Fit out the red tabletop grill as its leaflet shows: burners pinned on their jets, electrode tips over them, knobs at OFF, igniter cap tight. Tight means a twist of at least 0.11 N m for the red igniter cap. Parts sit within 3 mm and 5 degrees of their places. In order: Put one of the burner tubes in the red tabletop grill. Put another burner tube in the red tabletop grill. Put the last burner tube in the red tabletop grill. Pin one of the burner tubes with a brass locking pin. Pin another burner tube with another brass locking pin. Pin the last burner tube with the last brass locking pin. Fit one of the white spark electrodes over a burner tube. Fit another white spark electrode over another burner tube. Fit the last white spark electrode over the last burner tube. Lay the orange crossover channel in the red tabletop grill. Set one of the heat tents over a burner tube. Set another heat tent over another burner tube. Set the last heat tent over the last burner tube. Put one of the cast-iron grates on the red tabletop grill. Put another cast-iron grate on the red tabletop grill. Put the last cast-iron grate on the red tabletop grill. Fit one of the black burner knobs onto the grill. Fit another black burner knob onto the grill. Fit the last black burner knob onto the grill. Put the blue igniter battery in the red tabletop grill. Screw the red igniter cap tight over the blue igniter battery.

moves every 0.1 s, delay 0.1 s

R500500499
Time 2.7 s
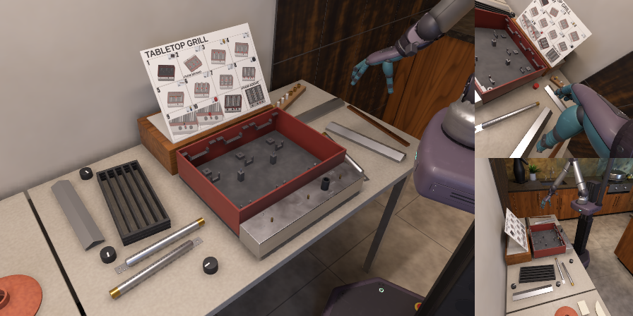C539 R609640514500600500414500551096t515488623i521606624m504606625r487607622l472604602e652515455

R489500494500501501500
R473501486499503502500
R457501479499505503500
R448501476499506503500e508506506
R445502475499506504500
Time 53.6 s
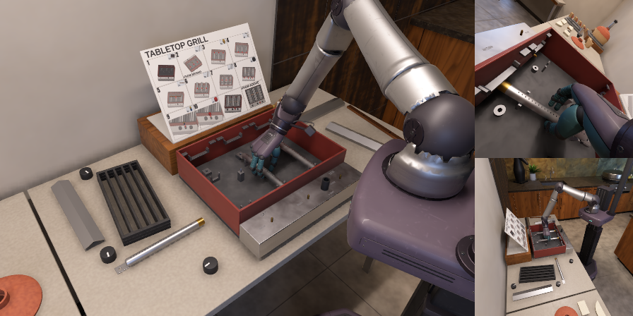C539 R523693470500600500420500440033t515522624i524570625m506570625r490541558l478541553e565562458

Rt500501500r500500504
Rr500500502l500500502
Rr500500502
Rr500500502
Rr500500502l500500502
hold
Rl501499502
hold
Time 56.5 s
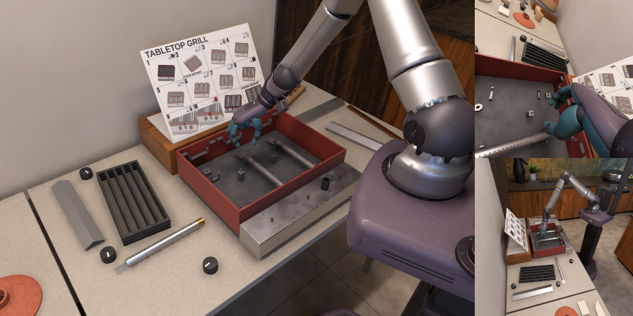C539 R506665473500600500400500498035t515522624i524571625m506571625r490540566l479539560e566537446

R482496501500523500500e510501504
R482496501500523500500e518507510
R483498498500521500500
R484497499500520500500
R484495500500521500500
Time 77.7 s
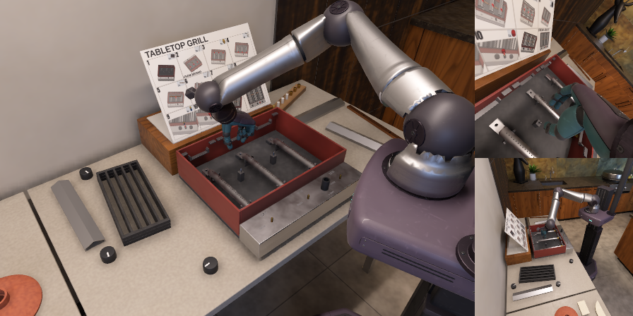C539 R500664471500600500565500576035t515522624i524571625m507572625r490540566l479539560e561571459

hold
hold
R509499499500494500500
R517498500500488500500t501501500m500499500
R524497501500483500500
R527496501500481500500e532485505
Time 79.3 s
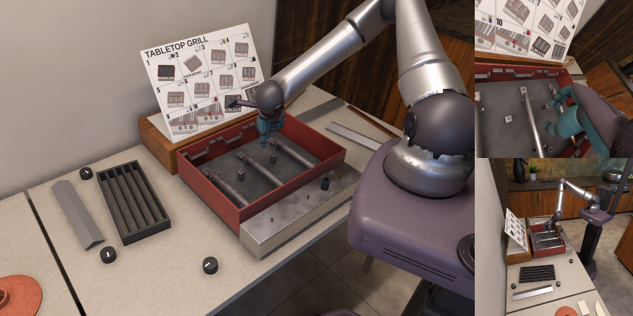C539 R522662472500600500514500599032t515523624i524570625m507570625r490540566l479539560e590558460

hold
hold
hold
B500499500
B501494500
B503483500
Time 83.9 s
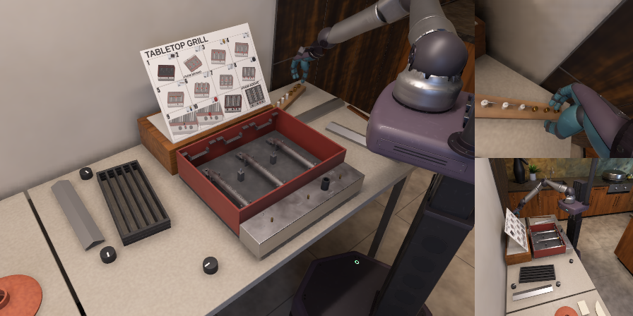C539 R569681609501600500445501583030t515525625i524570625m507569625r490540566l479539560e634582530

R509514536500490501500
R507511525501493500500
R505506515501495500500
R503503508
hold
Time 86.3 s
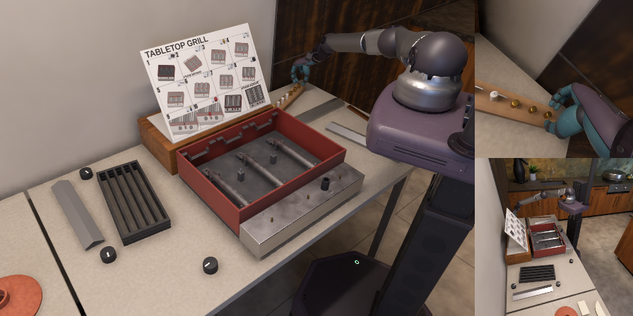C539 R572694623500600499430500571029t515525625i524569625m507568625r490540566l479539560e624610529

R500506499
hold
R500502498
hold
hold
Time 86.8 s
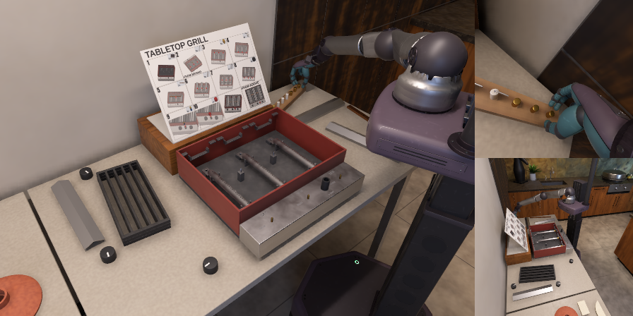C539 R572697623500600500430500571029t515525625i524569625m507568625r490540566l479539560e622612529

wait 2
R501500499
R501501499
hold
R500500498
hold
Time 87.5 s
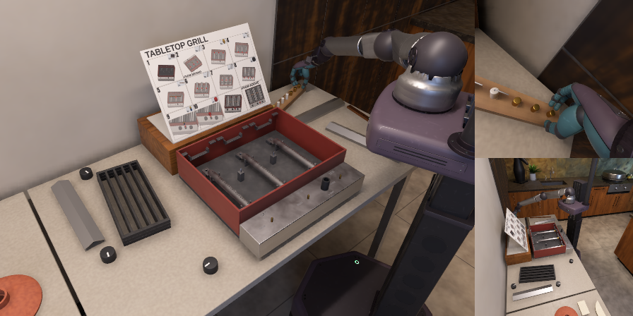C539 R572697623500600500430500571029t515525625i524569625m507568625r490540566l479539560e622613528

hold
hold
Rt500505500i500496500m500495500
hold
Rt499505500i500496500m500495500
Rt499505500i500496500m500495500
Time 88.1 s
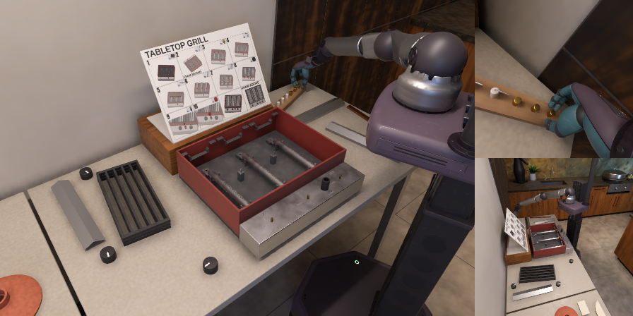C539 R572697623500600500430500571021t516529625i524565625m507564625r490540566l479539560e622613528

Rt500504500i500496500m500495500
Rt500505500i500496500m500495500
Rt500505500i500496500m500494500
Rt500505500i500496500m500494500
Rt500500499i500496500m500499499
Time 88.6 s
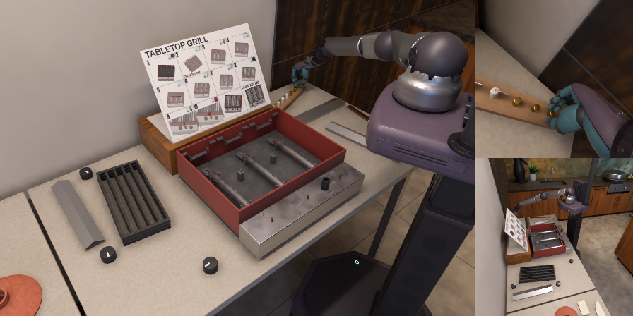C539 R572697623500600500430500571009t515534625i524559625m507557626r490540566l479539560e622612528

Rt500500499i500496500
Ri500495500
Rt500502500i499500500m500498500
Rt501513496i499497498m499494498r500500499l500500499
Rt503523491i498492496m499489495r500500497l500500497
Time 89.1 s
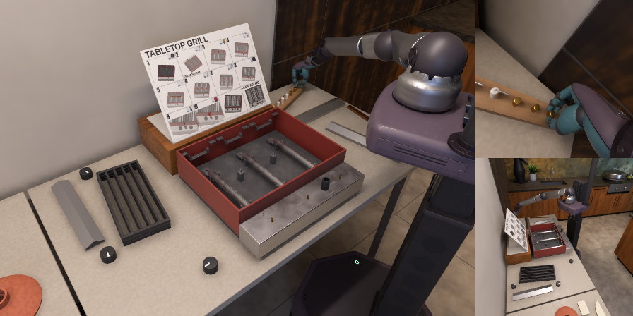C539 R572697623500600500430500571008t515534624i523557625m507557626r490540566l479539560e622613528

Rt503529488i498487495m499487493l501500497
R500497499t501518493i498491496m499491495r500500497
R500494499t501517494i498490496r500500497l501501498
R500491498m499490495l500500498
R501489498m500491496r500500497l500500498
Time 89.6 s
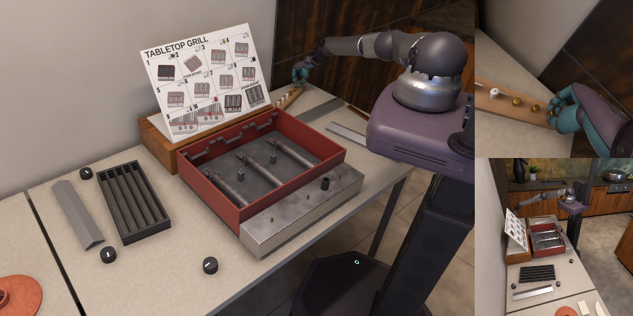C539 R572696623500600500430500571004t516537624i524556625m505556625r490540561l479540556e622612529

R500489498r500500497l500500498
R500488499
R500485499r500501497l500501498
R501479499
R501476499
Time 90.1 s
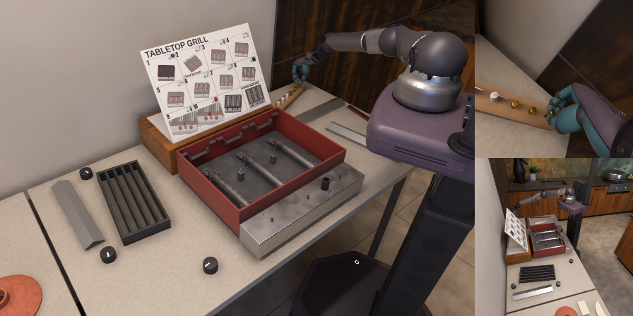C539 R572692623500600500430500571004t516537624i524556625m506556625r490541558l479540553e626608529

R501477499r499501499l500501499e510488501
R501483499
R500489499
R500493499r500501499l500501499
R500496498
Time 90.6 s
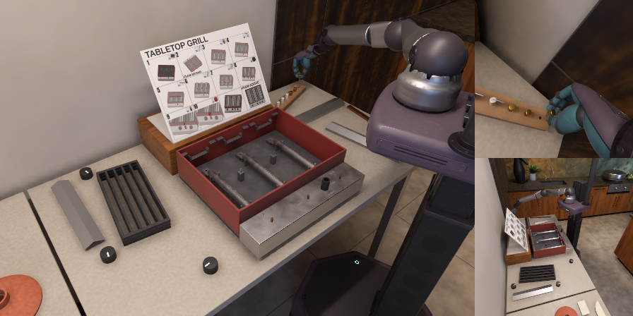C539 R572685623500600500430500571004t516537624i524556625m506556625r490542557l478542552e628604530

hold
hold
hold
R499489485500503500500
R497480471501506500500
R497474458501509500500
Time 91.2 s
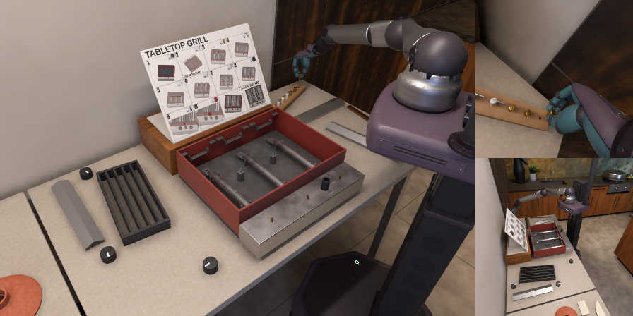C539 R572685622500600499430500572004t516537624i524556625m506556625r490542556l478542551e630603530

R498473451500510500500t500519493i497489496m500490495r500501500
R498474450499510500500t501521491i497487495m500489494e514428495
R497473450499510500500t501524490i496486494m499487494e500424493
R497472451499510500500e486421491
R497472451499511500500e475421488
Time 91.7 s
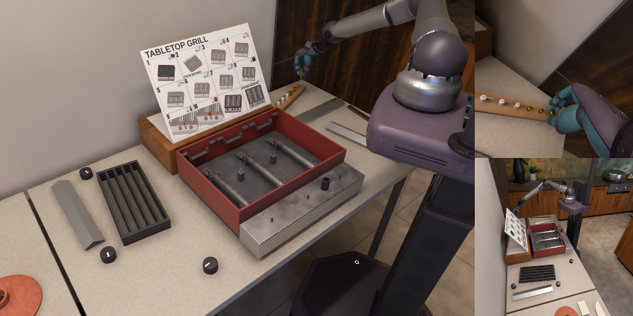C539 R570674605500600501440499580004t515537624i524556625m506556625r490543556l478542551e640576528

R496477452499511500500m500488493e476435487
R493485452499512500500e487458488
R491490451499513500500
R489491450499514501500
R487490448500514501500
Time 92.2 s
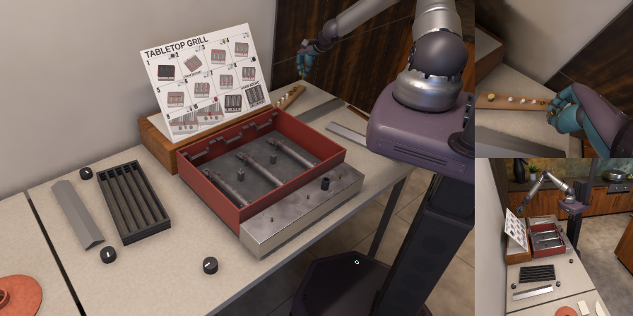C539 R568666586501600500453501588003t515538624i522556625m504554625r490543556l478542551e633553524

R486490447501514501500
R486490446501514500500
R487489446500514500500
R487490446500514500500
R488490446500514500500
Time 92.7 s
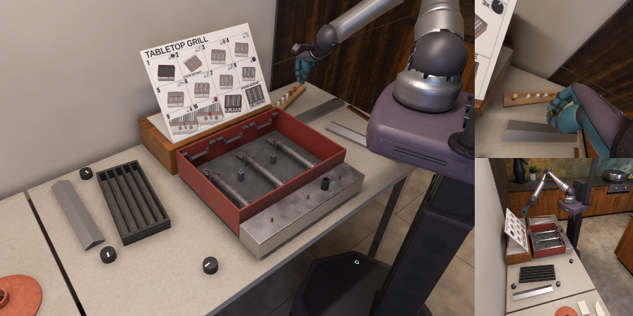C539 R563662566500600500471500596003t515538624i522556625m504554625r490543556l478542551e636551522

R488492446500514500500
R489493447500514499500t500524490
R483495449499514499500e471504508
R476497452499515499500e462510510
R470500454500515500500e454515512
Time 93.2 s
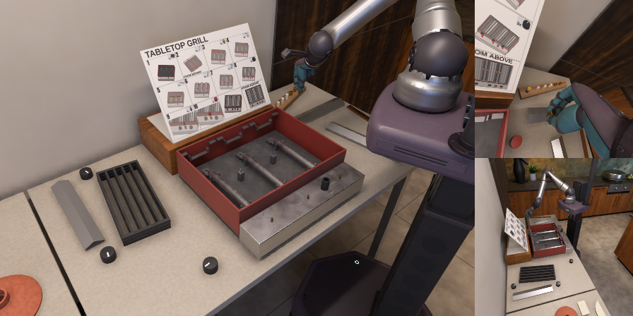C539 R556659543500600500492500600003t514538624i522556625m504555625r490543556l478542551e626550524

R467501454500515500500e446517510
R465501454500515500500e443517508
R465502455500515500500e441519504
R473501464500512499500e453516501
Re471510500
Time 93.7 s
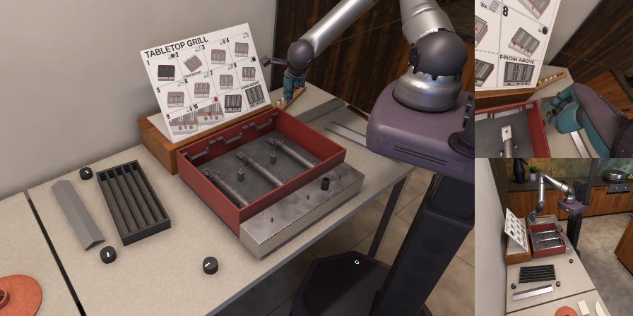C539 R542660525500600500514500599003t514538624i522556625m504555625r490543556l478542551e604557527

hold
hold
R500500499
hold
R497500495500501500500t500523490i498485493
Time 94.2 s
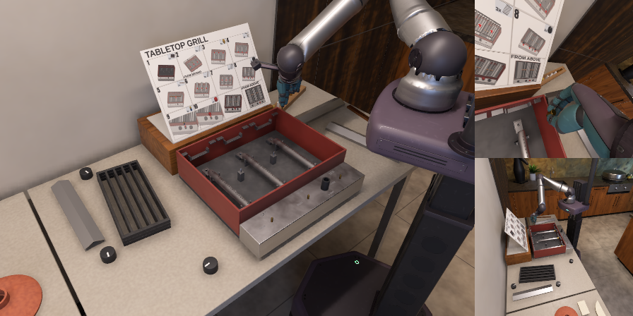C539 R540660521501600500518500598003t514538624i522556625m504555625r490543556l478542551e601558527

R488499483500506501500
R478500470500511501500
R469501461500514500500e450519492
R466502457500515500500e445522489
R465502456500515500500t500518493i498488495m501490495e445523486
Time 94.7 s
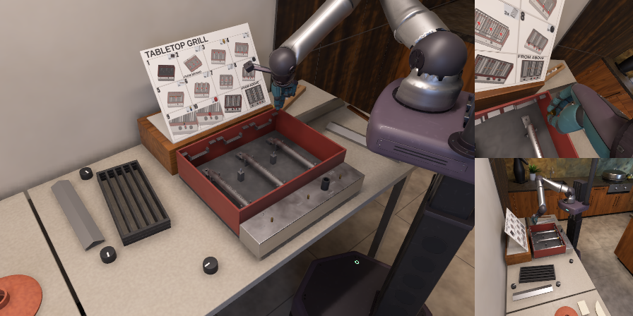C539 R532660513500600500529500596003t513538624i523556625m504555625r490543556l478542551e587563525

R466501456500515500500t500517493i499489495e447521483
R466501456500515500500t500520492i498487495e448520479
R465501457500515500500t501523490i498486494m501488494e447510472
R461502462500514500500t501520492i497488495m501489495e448506467
R457504468500512500500t506525489i498490496m500487493e450505465
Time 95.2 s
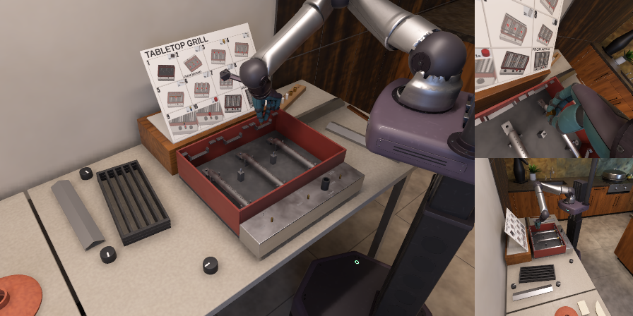C539 R519661497500600500547500588003t512538623i524554624m505556625r490543556l478542551e570569519

R455507472500511500500t507525489i497491496m499486492e453504462
R454508475499510500500e456507462
R454509475500510500500e458508459
R454508475500510501500e460508456
R454509475500510501500
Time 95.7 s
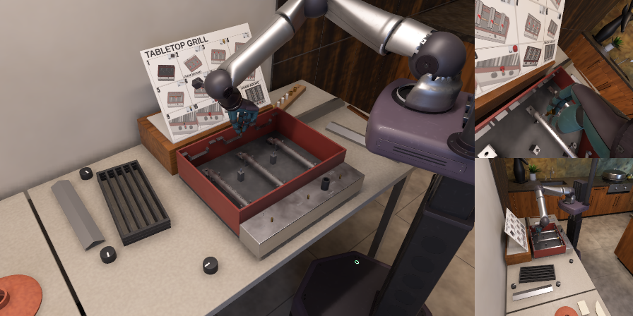C539 R501664485501600500560500580003t514538623i524555625m507556625r490543556l478542551e551571504

R455509476500511501500e465513452
R455508476500511501500e467517450
R459509479500509501500
R471516486500506501500t503524489i496487494
R485525494
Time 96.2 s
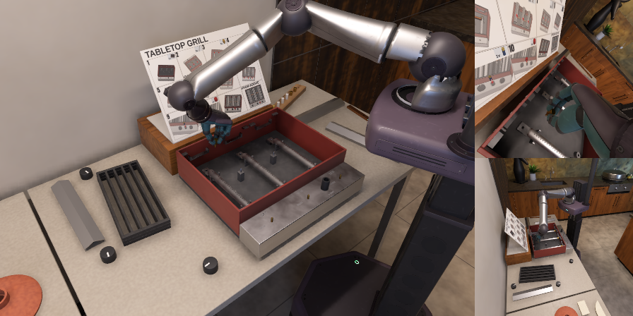C539 R481668475501600500572500569003t515538623i525556625m507556625r490543556l478542551e535579482

R494531500
R498532502t503523490i497487495
R499528502t501515494i498491496m499490495
R499522501
R500514501
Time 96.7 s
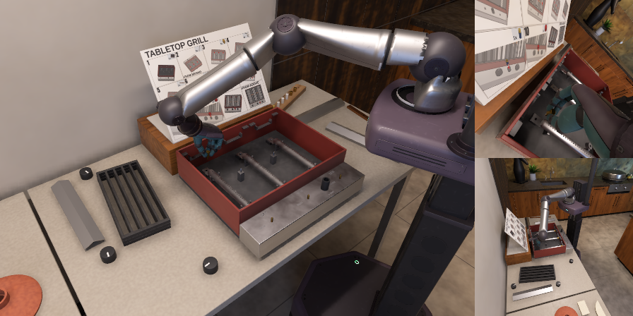C539 R478680475500600500573500568003t515538623i524556625m506556625r490543556l478542551e533587478

R500507500t501516494
hold
hold
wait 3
R502499501
R503500502
